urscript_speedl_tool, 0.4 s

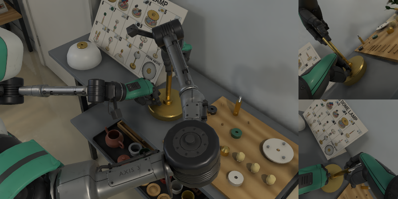R 70 609 744, 0 100 -1, 33 1 94, 9, tips 14 35 124, 24 60 126, 6 58 125, -10 40 61, -21 39 55. L 28 748 728, 47 86 19, -79 51 -33, 0, tips 11 -52 119, 17 -57 127, 7 -44 69, -10 -42 61, -21 -40 56. Base. Camera 770, 1 71 71, 100 -1 0

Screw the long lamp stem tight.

speedl(in_tool([0.001, 0.000, 0.000, -0.02, 0.00, 2.04]), a=5) # right
rq_move(255) # right
set_thumb([0.000, 0.000, 0.000]) # right
set_index([0.000, 0.000, 0.000]) # right
set_middle([0.000, 0.000, 0.000]) # right
set_ring([0.000, 0.002, -0.003]) # right
set_little([-0.001, 0.002, -0.003]) # right
speedl(in_tool([0.000, 0.000, 0.000, 0.00, 0.00, 0.00]), a=5) # left
rq_move(254) # left
set_thumb([0.000, 0.000, 0.000]) # left
set_index([0.000, 0.000, 0.000]) # left
set_middle([0.000, 0.000, 0.000]) # left
set_ring([0.000, 0.000, 0.000]) # left
set_little([0.000, 0.000, 0.000]) # left
set_base([0.000, 0.000, 0.000])
